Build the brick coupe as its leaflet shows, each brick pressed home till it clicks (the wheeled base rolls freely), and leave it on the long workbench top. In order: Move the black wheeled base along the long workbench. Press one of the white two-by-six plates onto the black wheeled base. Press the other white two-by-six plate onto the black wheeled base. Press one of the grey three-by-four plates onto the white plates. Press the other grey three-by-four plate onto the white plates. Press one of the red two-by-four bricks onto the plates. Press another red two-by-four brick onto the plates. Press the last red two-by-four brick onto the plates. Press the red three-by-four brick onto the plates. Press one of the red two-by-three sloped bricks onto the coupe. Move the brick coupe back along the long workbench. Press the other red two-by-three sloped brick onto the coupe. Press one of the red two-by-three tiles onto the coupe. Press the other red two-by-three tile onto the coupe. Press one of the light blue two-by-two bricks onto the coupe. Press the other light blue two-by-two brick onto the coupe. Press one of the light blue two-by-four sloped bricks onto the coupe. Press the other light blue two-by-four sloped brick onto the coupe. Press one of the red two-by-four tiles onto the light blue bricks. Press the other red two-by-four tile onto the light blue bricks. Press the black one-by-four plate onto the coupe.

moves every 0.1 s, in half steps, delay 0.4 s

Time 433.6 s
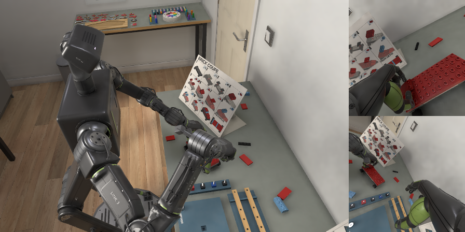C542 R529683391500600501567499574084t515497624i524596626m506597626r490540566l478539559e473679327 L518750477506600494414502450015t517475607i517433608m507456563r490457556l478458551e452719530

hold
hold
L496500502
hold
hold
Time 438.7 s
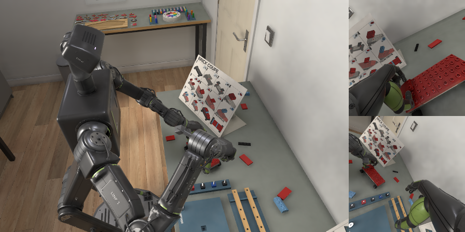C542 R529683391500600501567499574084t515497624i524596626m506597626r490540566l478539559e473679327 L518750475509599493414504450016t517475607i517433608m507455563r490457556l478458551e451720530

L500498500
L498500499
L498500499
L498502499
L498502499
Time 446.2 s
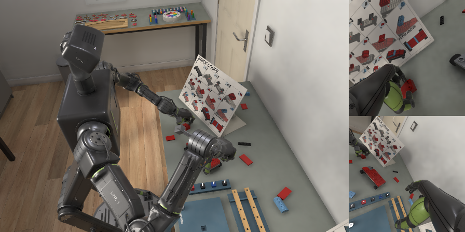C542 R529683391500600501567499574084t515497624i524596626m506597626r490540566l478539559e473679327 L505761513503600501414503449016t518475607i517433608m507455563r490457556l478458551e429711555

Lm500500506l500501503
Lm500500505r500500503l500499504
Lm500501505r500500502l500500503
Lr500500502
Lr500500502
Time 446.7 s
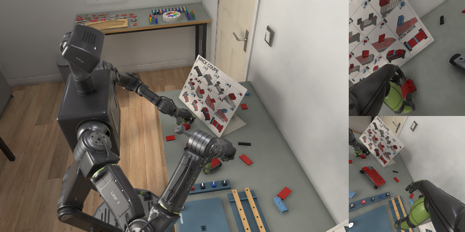C542 R529683391500600501567500574084t515497624i524596626m506597626r490540566l478539559e473679327 L505761513503600501414503449024t517480607i516426608m507455568r490460561l478460555e429711555

Lr500500502l501500501
Lr500500502
hold
L497500500l500501501
L497504500500498500500
L497506500500496500500
hold
L499500502
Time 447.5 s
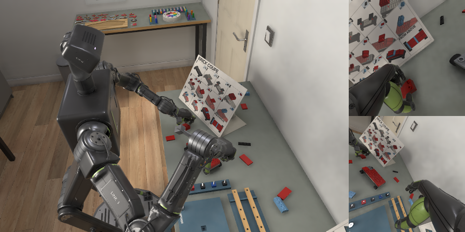C542 R529683391500600501567500574084t515497624i524596626m506597626r490540566l478539559e473679327 L505761513503600501414503449023t517480607i516426608m507456574r490460566l479460559e429711555

hold
hold
Lt501495500i501505500
hold
Li500505500
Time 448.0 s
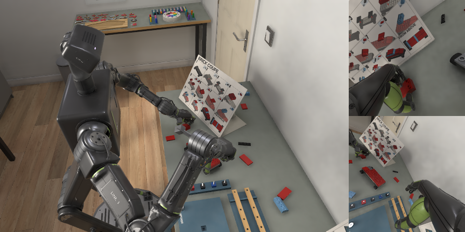C542 R529683391500600501567500574084t515497624i524596626m506597626r490540566l478539559e473679327 L505762513503600501415503447023t517480607i516426608m507456574r490460566l478461560e428711555

Li501505500
Lt499502499i500501499
Lt500498498i501504498m500500498r500499499l501499499
Lt500493497i501507497m500500497r500500497l501500497
Lt500491497i501508497m500500497l501500497
Lt500491498i501509497m500500497r500500497l501500497
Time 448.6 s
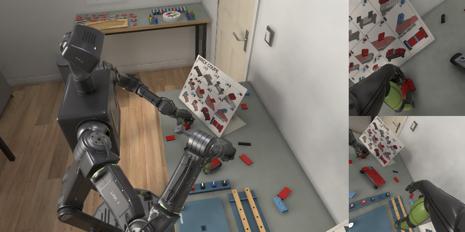C542 R529683391500600501567500574084t515497624i524596626m506597626r490540566l478539559e473679327 L505762513503600501415503447016t517476607i517432608m507456574r490460566l478461560e428711555

Lt501491497m500500497r500500497l501500497
Lm500500497r500500497
Lm500500497r500500497l500500498
hold
L500492497i502510496m500500497r500499497l500499498
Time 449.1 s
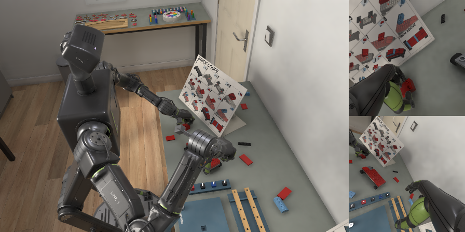C542 R529683391500600501567500574084t515497624i524596626m506597626r490540566l478539559e473679327 L505762513503600501415503447015t517475607i517433607m507456570r490460562l479461556e428711555

L500474493
L504456481m500500497
L512448461m500499498r499499499l500499499
L521446443
L524442433499498502500
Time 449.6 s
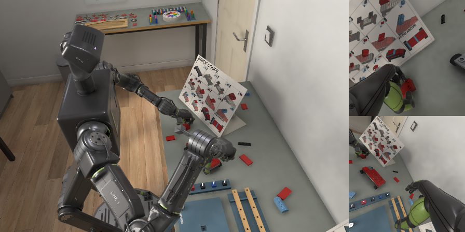C542 R529683391500600501567500574084t515497624i524596626m506597626r490540566l478539559e473679327 L505761513503600501415503447015t518475607i517433608m507456565r490460558l479460553e429711555

L523438430r500498499l500499499e575510444
L523438430
L524444425
L526454419
L525474424502500501500
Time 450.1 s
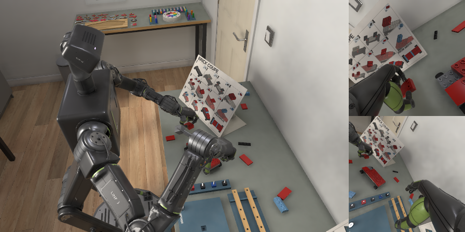C542 R529683391500600501567500574084t515497624i524596626m506597626r490540566l478539559e473679327 L510747499502600501416502447016t518475607i518433608m507455563r490459557l478459551e440715547

L520514440
L512542461e507510470
L502546484e493510490
L497534498498500499500e488508499
L496518502
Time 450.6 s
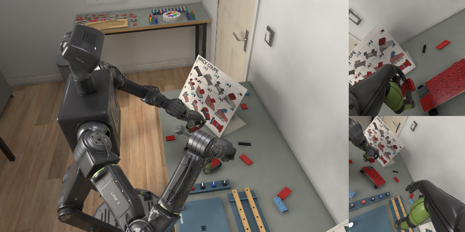C542 R529683391500600501567500574084t515497624i524596626m506597626r490540566l478539559e473679327 L518736478502600502416502446016t518475607i518433608m507455563r490457556l478458551e459716528

hold
hold
hold
hold
hold
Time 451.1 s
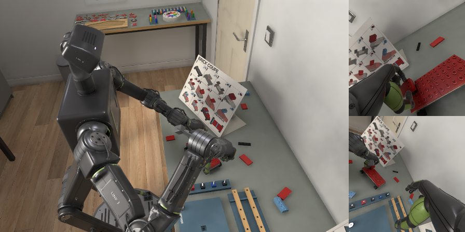C542 R529683391500600501567500574084t515497624i524596626m506597626r490540566l478539559e473679327 L519745475501600501416502446016t518475607i518433608m507455563r490457556l478458551e458718524

hold
hold
L499498502
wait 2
L495500504
L492504504
L495512504
L498518503
L496520502
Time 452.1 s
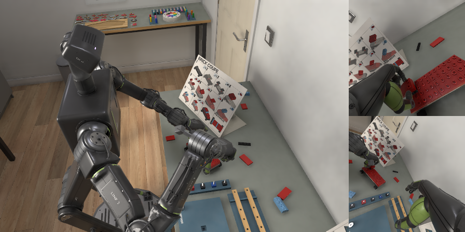C542 R529683391500600501567499574084t515497624i524596626m506597626r490540566l478539559e473679327 L519745475502600501416502446016t518475607i518433608m507455563r490457556l478458551e458718524

L496516502
hold
hold
L497498500
hold
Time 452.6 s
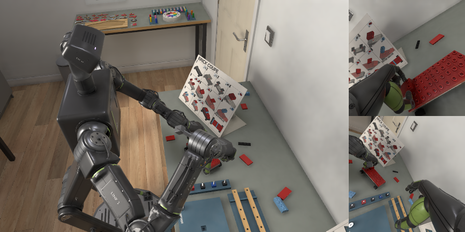C542 R529683391500600501567499574084t515497624i524596626m506597626r490540566l478539559e473679327 L518750475501600501416502446016t518475607i518433608m507455563r490457556l478458551e456719525

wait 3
L498498499
L500500497
L500500497
hold
L498498499
L498498499
hold
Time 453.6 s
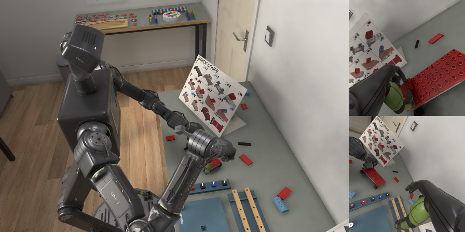C542 R529683391500600501567499574084t515497624i524596626m506597626r490540566l478539559e473679327 L518751475501600501416502446016t518475607i518433608m507455563r490457556l478458551e456720524

hold
hold
hold
hold
hold
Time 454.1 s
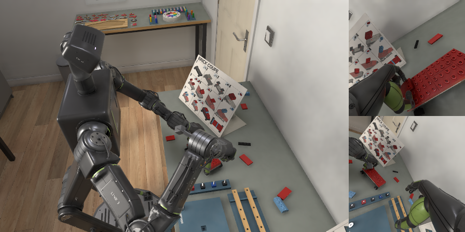C542 R529683391500600501567499574084t515497624i524596626m506597626r490540566l478539559e473679327 L518751474502600501416502446016t518475607i518433608m507455563r490457556l478458551e456720523

hold
L499498502494500495500
L499498502486500492500
L496500502483500490500
L496500502484500491500
hold
L497498500497500498500
hold
